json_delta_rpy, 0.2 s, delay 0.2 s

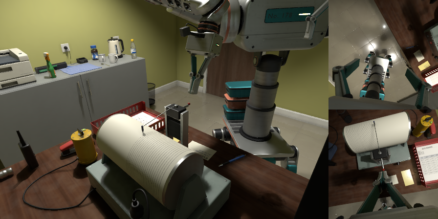R 492 -475 1070, 24 -24 -94, -70 -71 0, 0. L 419 -10 1202, 0 0 -100, 0 -100 0, 144. Camera 1108 -559 1317, -89 -3 -46, 0 100 -5

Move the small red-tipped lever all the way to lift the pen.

{"right": {"position": {"x": 3.0, "y": -2.7, "z": -11.1}}}
